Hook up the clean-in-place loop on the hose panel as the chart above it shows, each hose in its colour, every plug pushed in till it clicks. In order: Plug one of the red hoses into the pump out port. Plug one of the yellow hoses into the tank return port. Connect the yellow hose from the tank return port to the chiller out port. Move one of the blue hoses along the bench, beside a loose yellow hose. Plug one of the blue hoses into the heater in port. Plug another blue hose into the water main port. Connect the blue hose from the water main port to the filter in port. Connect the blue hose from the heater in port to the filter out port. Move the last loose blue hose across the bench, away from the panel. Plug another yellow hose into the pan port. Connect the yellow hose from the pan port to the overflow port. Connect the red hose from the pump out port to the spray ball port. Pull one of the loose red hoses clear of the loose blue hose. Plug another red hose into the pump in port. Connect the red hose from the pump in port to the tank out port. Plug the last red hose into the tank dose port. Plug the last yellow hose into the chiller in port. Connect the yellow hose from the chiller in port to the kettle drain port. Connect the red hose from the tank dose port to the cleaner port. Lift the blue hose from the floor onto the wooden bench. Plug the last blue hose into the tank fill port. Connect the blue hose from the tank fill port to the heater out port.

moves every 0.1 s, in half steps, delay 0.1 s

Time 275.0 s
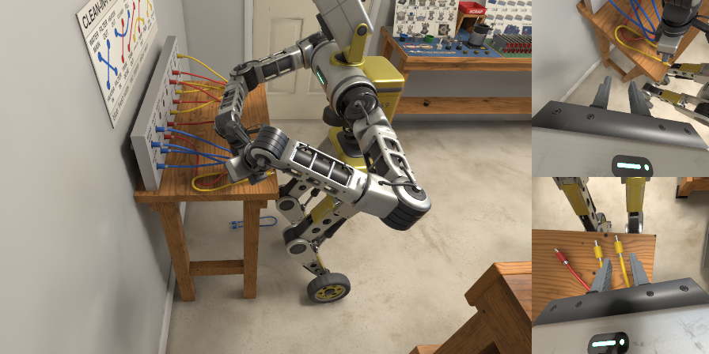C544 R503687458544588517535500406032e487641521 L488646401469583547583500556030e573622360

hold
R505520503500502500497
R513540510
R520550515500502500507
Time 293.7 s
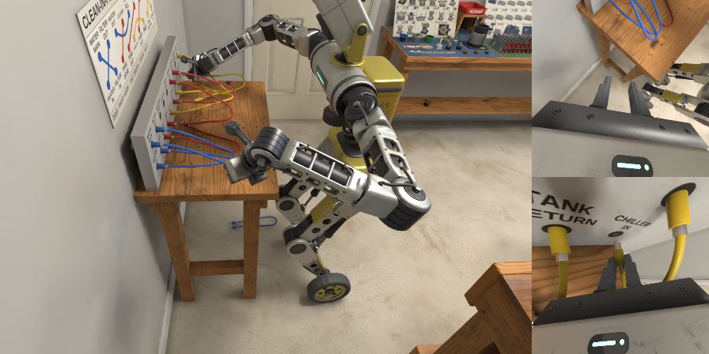C544 R420687614446559560496426568016e511625604 L488646401469583547583500556030e573622360

hold
R500500500
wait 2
R494498499502502499500
R489498499500504497500
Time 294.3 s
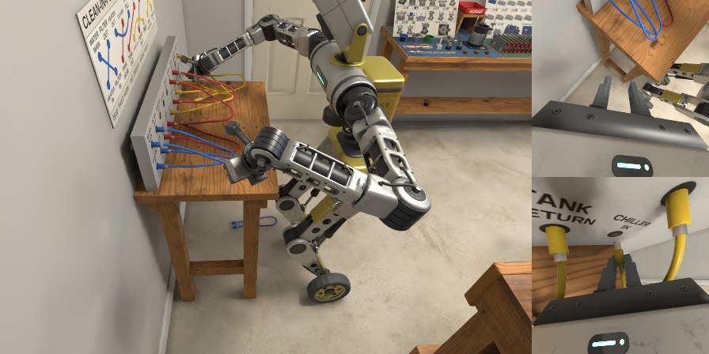C544 R420687614447559561496426567016e511625604 L488646402469583547583500556030e573622360

R486498499
R488498502
R490500500
R489500499
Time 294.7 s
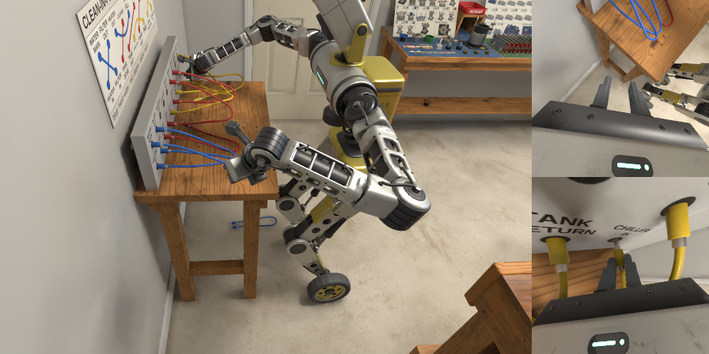C544 R417686614448559562496426568016e508626602 L488646402469583547583500556030e573622360

R489500499
R487500500
R484500500
R482500500
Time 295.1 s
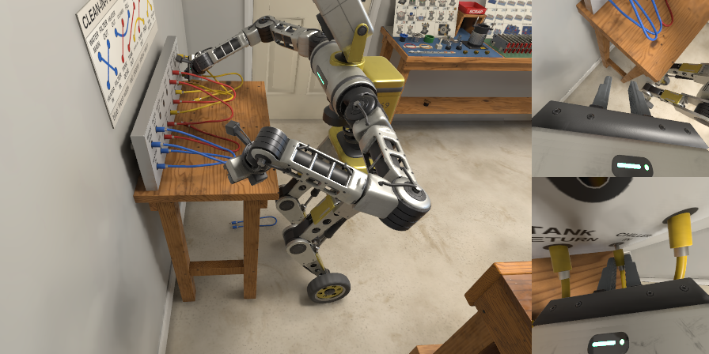C544 R415686614448560561496427568016e507626601 L488646401468583547583500556030e573622360

R480498498
R477498498
hold
hold
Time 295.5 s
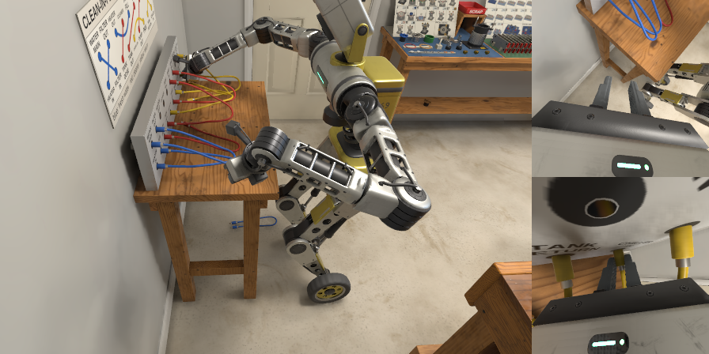C544 R413686614449560562496427568016e505626599 L489646401468583547583500556030e573622360

hold
R494498499
R502498499
R504498499
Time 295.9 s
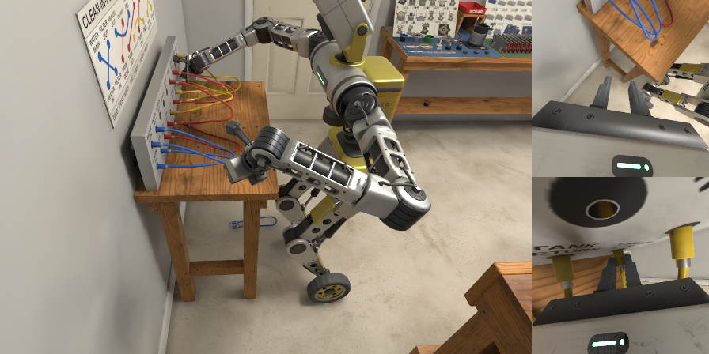C544 R413686614449560562496426568016e505626600 L488646402469583547583500556030e573622360

hold
hold
R502498499500500500515
R502494496
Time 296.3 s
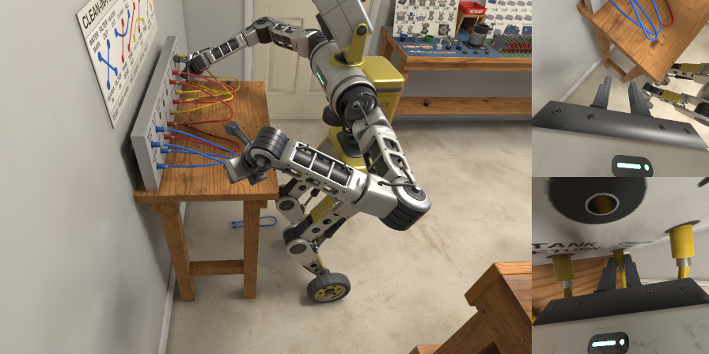C544 R413686614448560562496427568024e506626600 L488646402469583547583500556030e573622360

R514480483
R527468467500498500500
R537460454494496499500
R539462447486492499500e533476527
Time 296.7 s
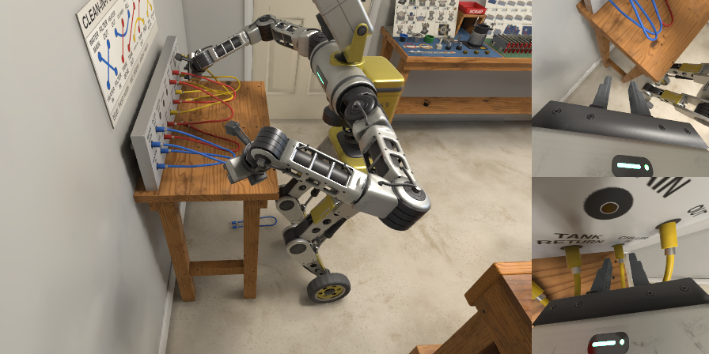C544 R418680607447560560495428569031e509624603 L488646402469583547583500556030e573622360

R538480448469482494500
R535498451456472490500
R530506455447466486500
R525508458445466483504
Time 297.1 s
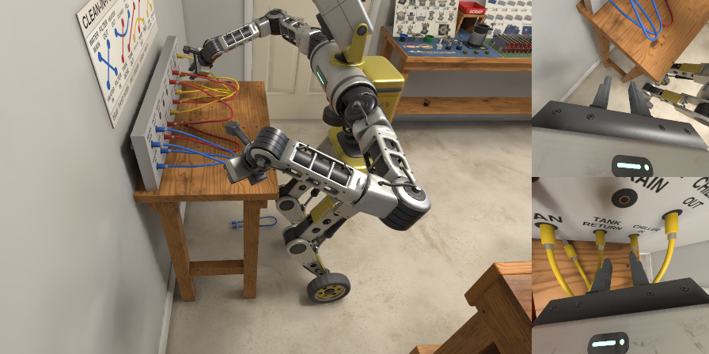C544 R426678597444577530477451584031e521621610 L488646402469583547583500556030e573622360

R522512461446466482500
R522512464449468479500
R520510468455470477497
R518506472462474479500
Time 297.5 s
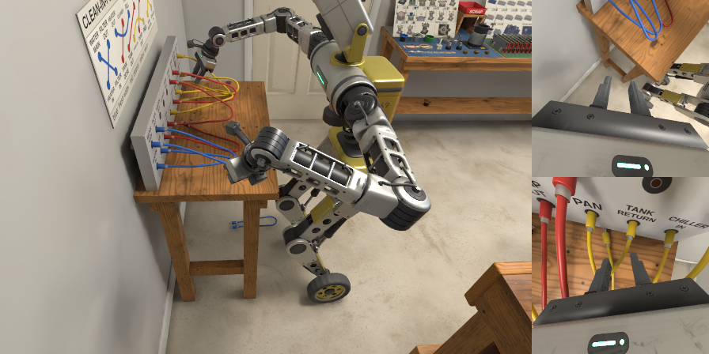C544 R431680589454588487452489587032e525621613 L488646402469583547583500556030e573622360

R510502481477484488500
R505500493
R502500499499498498500
R500500500
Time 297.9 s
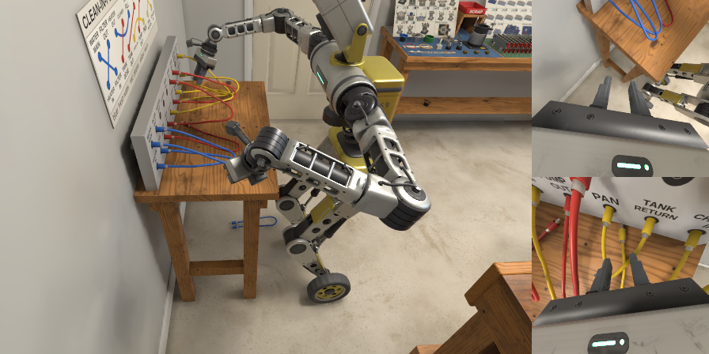C544 R432681587461588474446500584032e524621612 L488646401469583547583500556030e573622360

R500500500500500500500
hold
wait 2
R485506491500518500494
R472512484500532500500
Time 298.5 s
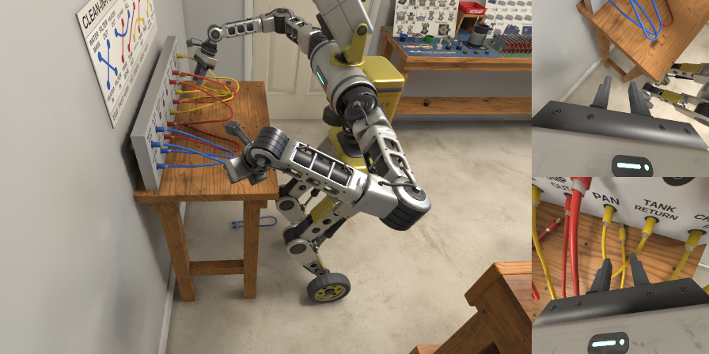C544 R432681587460588475447500585031e523621612 L488646402469583547583500556030e573622360

R468522480500530500500
R470532483500522500500
R474538488501512502500e472502484
R477540491
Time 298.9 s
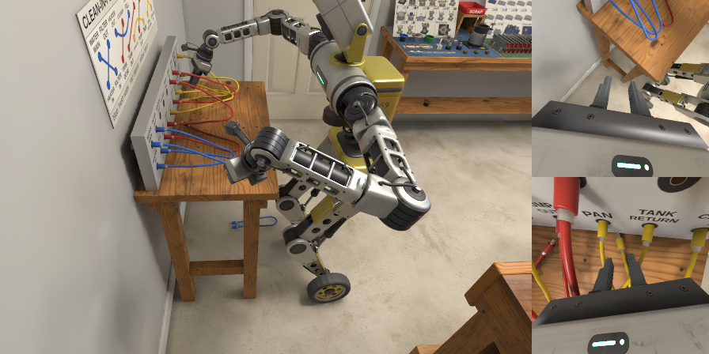C544 R425686583456588483465500594026e517622608 L488646402469583547583500556030e573622360

R477540491
R481540492
R488526495
R496514498
